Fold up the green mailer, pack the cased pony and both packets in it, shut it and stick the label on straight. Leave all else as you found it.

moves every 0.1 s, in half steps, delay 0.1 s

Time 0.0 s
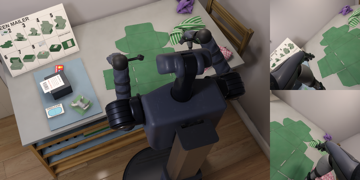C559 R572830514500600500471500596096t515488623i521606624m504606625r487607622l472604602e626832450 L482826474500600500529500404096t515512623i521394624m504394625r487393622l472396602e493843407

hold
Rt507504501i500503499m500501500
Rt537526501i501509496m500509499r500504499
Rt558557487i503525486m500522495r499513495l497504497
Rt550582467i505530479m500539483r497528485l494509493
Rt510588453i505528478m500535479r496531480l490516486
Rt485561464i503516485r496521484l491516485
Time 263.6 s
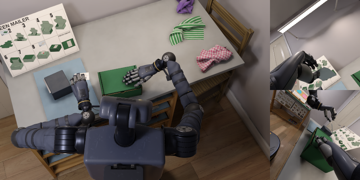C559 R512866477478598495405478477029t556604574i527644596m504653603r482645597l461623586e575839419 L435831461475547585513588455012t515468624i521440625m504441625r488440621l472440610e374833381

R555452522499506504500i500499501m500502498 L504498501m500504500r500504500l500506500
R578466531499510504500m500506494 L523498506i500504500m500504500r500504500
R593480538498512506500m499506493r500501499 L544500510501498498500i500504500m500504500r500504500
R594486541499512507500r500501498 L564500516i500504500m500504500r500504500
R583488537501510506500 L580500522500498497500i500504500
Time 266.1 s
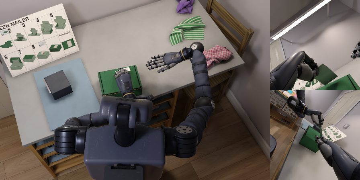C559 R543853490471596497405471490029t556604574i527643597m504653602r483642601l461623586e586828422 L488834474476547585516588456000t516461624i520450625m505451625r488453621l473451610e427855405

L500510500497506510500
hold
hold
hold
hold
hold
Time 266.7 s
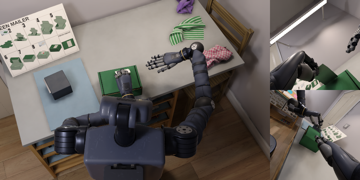C559 R543853490471596497405471490029t556604574i527643597m504653602r483642601l461623586e586828422 L488836474475547585508588454000t516461624i521450625m505451625r488453621l473451610e424854404

hold
L501500498
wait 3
L501506496500498503500
L504514493499498504500
L505520488
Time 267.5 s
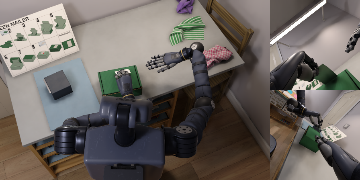C559 R543853490471596497405471490029t556604574i527643597m504653602r483642601l461623586e586828422 L488837473474547585507588454000t516461624i521450625m505451625r488453621l473451610e425855404

L504524485
L506528484
L507532482
L504532483e500506490
L503532484
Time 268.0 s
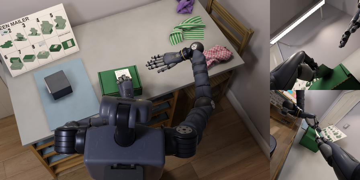C559 R543853490471596497405471490029t556604574i527643597m504653602r483642601l461623586e586828422 L490844469473547584507588453000t516461624i521450625m505451625r488453621l473451610e425857401

L502528488
L502528491
L502526491t501489496
L501524493
L501514496
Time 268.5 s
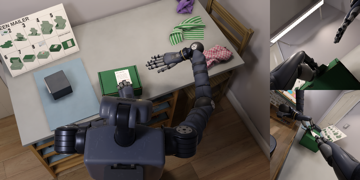C559 R543853490471596497405471490029t556604574i527643597m504653602r483642601l461623586e586828422 L490852466473547584507588453000t516461624i521450625m505451625r488453622l473451610e425858398

Lr500502499
hold
hold
R477504499500496500500
R450508498501492498500
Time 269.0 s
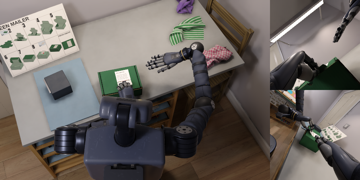C559 R543853490471596497405471489029t556604574i527643597m504653602r483642601l461623586e586828422 L490853466473547584507588453000t516461624i521450625m505451625r487452622l473451610e425859397

R426512499501488496500
R413514499501486496500
R409516495500486497500
R414516491498490496500
R425518487495494493500
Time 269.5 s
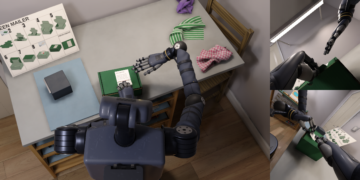C559 R522857489474596493406473478029t556604574i527643597m504653602r483642601l461623586e576830426 L490853466473547584507588453000t516461624i521450625m505451625r487452622l473451610e425859397

R437524485495498493500
R458528489495500496500 L499500502
R476530491 L499498502
R493530496
R498530499500500500500 L499498502
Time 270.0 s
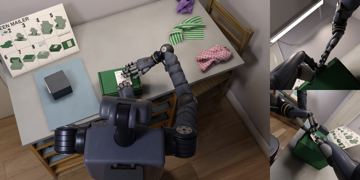C559 R509864486478597489405476478029t556604574i527643597m504653602r483642601l461623586e567832427 L490853466473547584507588453000t516461624i521450625m505451625r487452622l473451610e425859397

R500530500
R498532499m500499501r499501499
R498528499m500499502r498500499
Rm500499502
Rm500498504r498498501l500498502
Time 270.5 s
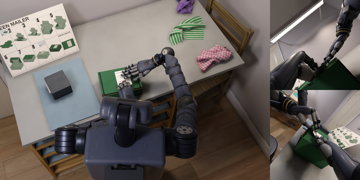C559 R510868486474596490406473478032t556604574i527645595m504657597r483648594l461623585e566833426 L490852466473547584507588453000t516462624i521450625m505451625r487453621l473451610e425859397

Rm500495506r498497503
Ri500498503r498497502l499498501
Ri500497504r497496503l499500500
Rm500494508r497497502l499500499 L499498502t500494498i499504498m500502499r500501500
Rm500493508r497497501 L499494502t499500500i500501500m500501500r500501500
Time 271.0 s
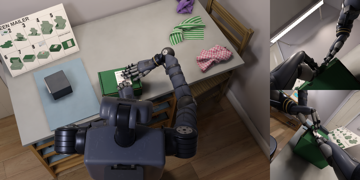C559 R509868486473596490407472478032t556604574i527645595m504656598r483647595l460623585e566834426 L490852466473547584507588453000t516462624i521450625m505451625r487453621l473451610e425859397

Rr497498501 L499492502t500501500i500498500m500498500r500498500l500498500
Ri500497504m500494507r497499499 L499490502t500503500i500497500m500497500r500496500l500497500
Rm500492509r497496503l500501500 L499492502t500503500i500495500m500495500r500495500l500496500
Ri500496505m500491510r498496503l500501500 Lt499507499i500488500m500488500r500488500l500488500
Ri500495505m500490511r499496504l501499501 Lt499508499m500489500l500488500
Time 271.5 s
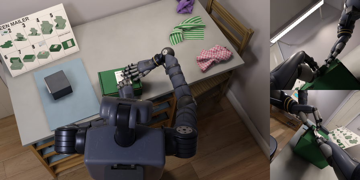C559 R509868486474596490407472478032t556604574i527645595m504657598r481647593l459624584e566834426 L490851466473547584507588453005t516467624i521446625m504447625r487448622l473447609e425858398

Ri499495506m500489511r499497504l501499501 Lt499507499r501492500l500493500
Ri499496504m500489512r499497505 Lt498505500r500495500l500494500
Ri499497503 L501500498497500500500r500497500
Ri499496504r500496505 L502500494493500499500r500498500
Rm500488512 L502498491490500497500t498503500
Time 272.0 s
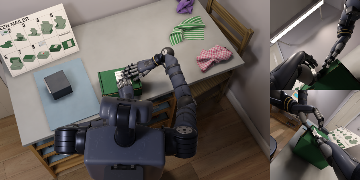C559 R509868486473596490407472477031t556604574i527644596m504655599r481646595l460623585e566833426 L490850467473547584507588453022t516474624i521437625m504437625r487437622l473435610e425858398

Rr500496505 L503496487487500497500t498502500
Ri499496504m500488513r500496505 L504494485487500497500
R500500500500500500500m499487513r499496506 L499500502503500500500t498500500
Rm497487513r498497504 Lt498499500
Ri499500501r500498503 Lt499499500
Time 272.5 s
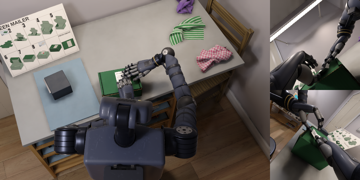C559 R509867486470595490408468477027t556604574i527641599m505651605r482643599l460623585e566834426 L490850466474551582508586449023t515475624i521437625m504437625r487436622l473434610e426859397

Ri500503498r501501499 Lt499499500
Ri500503497m498493507 Lt500499500
Rr501501498
Ri501502497m498494506 Lt500499500
R502514501i501502497r500501499 Lt500499500
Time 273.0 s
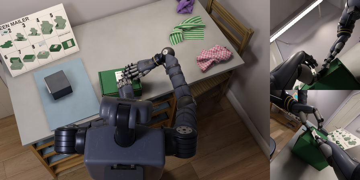C559 R509867486471595490408469477028t556604574i526642599m505651604r483644598l460623585e566834426 L490850466474551582508586449022t514474624i521437625m504437625r487436622l473434610e426859397

R502520501m498494506
hold
Ri500502498m498493507
Lt501499500
Ri500501498r499500500
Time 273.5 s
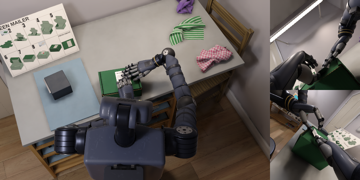C559 R509868486470595490408468477029t556604574i527643598m505654602r483646597l460623585e566834426 L490850466474551582508586449021t514473624i521437625m504437625r487436622l473434610e426859397

Ri500503496
Ri500501499r500498501 Lt501500501
Rm497492509r500498502
R500512500i500501498 L501500498496500499500t502500501
R500514500m497491509r500498502 L502500494493500499500t501499500
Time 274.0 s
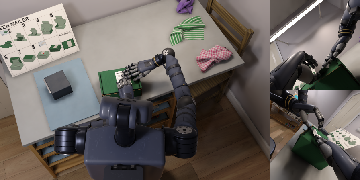C559 R509868486470595490408468477031t556604574i527645596m505654601r482646596l460623585e566834426 L490850466474551582508586449021t515473625i521437625m504437625r487436622l473434610e426859397

R500514500m497492508r500498503 L502498491493500499500t500497499
R499514502i500500499m497491509r500497503 L499498492493500499500
R499516502 L499498492494500498500
Rm498490510r500497504 L501498493494500498500
Rr500497504 L501498496496500499500
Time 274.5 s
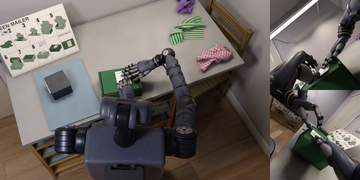C559 R509869486469595490408467476030t556604574i527643597m504654601r482646596l460623585e565834426 L491849463474556578509582444018t515470624i521437625m504437625r487436622l473434610e427860396

hold
R500518500r500497503
Ri501501498
Ri501501497m497490510r500497504
Ri501501497
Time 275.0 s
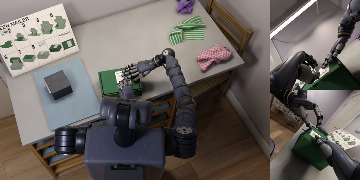C559 R509869486468594490409467477030t556604574i527643598m505654601r482646596l460623585e565834426 L491849462474558578509581443018t515470624i521437625m504437625r487436622l473434610e427860396

Ri500502496r500496504 L499502504
Ri501502495r500495505 L498502506
Ri501503494r500496504
Ri501504493r500496504
Ri500504493m497490511
Ri500502497
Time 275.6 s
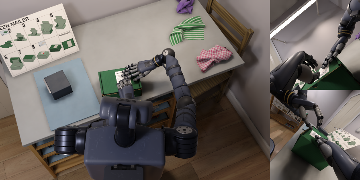C559 R508869486468594490409467477030t556604574i527644596m504654601r482645597l460623585e565834426 L491849463474557578509581443018t515470624i521437625m504437625r487436622l473434610e427860396

Ri500501499m497489511 L498492496
Rm497490510 L497474485
R503506497498504483500i500501499r500495505 L483460476
R506486492502508473500m497489511 L455456476503502497500e457492499
R508476481503510468500r500495505 L427458482507506495500e421484495
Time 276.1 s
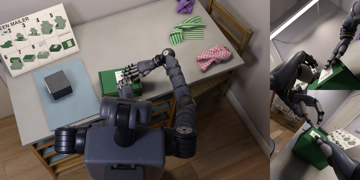C559 R509868486470595490408468477031t556604574i527646594m504654601r482645597l460623585e566834425 L489844459475558578509581443018t515470624i521437625m504437625r487436622l473434610e427860396

R509482466503508474500r501495505 L408462489508508494500e396476485
R509500464504504483500m500492508r501496504 L399468494508506494500e385466476
R507520475m502493507r501498503 L395476499508502496500e382454470
R506524484501498493500m505493507r501499502 L392482505507500498500e385444467
R507506482502498488500m507493507r501499502 L389484512506496499500
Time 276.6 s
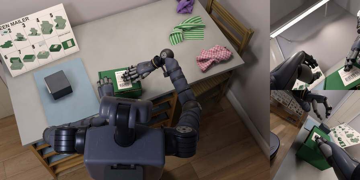C559 R511864480483598495403482482030t556604574i527646594m497652604r482642601l460623585e573837421 L466835457481553582510584448018t515470624i521437625m504437625r487436622l473434610e400852391

R508492471503496487500m509492508r502500501 L392486515
R513496456502496488500m509492508r502500500 L403488514502494501500
R513508456500498490500m506494506r501501498 L421488511
R510524475m506494506r500502498 L442490507503496500500
R506532489m506494506 L461494507
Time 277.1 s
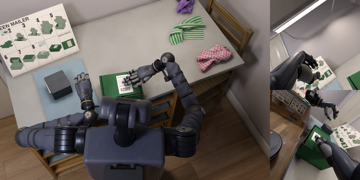C559 R513863473487599497403486482030t556604574i527646594m502651604r483642601l460623585e578841416 L439831460479551583512586450018t515470624i521437625m504437625r487436622l473434610e375834382

R504528495m506494507r499502497 L481498505
Rm507492509
Rm507490510r499500499
R499516494499496489500m507490510r499499500
Rm507489511r499500499
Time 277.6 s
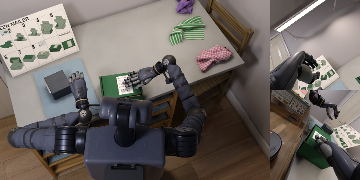C559 R513865472484599497403484483032t556604574i527646594m503656599r483646596l460623585e579842414 L434830461478551584513586451018t515470624i521437625m504437625r487436622l473434610e371830380

Rr499499500
R495518506r499500499
R490518518m508489511r499499500
R488518527m506489512r497500498
R485518531r497500498
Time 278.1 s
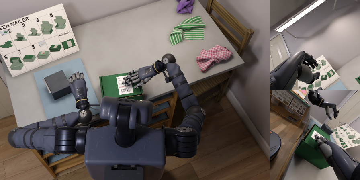C559 R513865474484599497403483482032t556604574i527646594m509655600r484646597l460623585e577841416 L434829461478550584513586451018t515470624i521437625m504437625r487436622l473434610e371830380

R486516533m497489512r496502496
R489516532m496487513r496501496
R487516531m494488513r496502494
R489514530m492487515r498502494
R493498521i500499501m490486515r500500499
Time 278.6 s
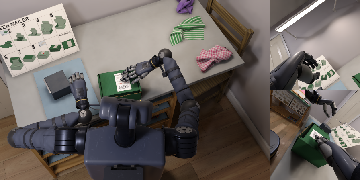C559 R509865481484599496403484480032t556604574i527646594m515655598r481647593l460623585e571837422 L434830461478550584513586451018t515470624i521437625m504437625r487436622l473434610e371830380

R500480510i499500500m489486515r502499503
R504470493i500499500m490486514r502497505
R507472475i500498502m494489510r502498504
R510482459m496495504r501498504
R511492452
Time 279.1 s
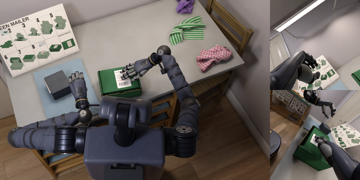C559 R509860482488599496403488481025t556604574i527644596m503643613r482646595l460623585e571835424 L434830461478551583513586451018t515470624i521437625m504437625r487436622l473434610e371830380

R506506461m501509491
R505518475m503511489
R502526488m503510491
R500528497m502505495
R500530500
